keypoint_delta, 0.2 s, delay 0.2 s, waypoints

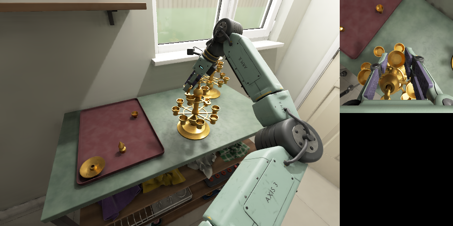R 84 292 572, -42 88 22, 47 0 88, 35. Base. Camera 521, 0 62 79, 100 0 0

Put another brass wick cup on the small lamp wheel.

R500510500504500508496500492 B500500500
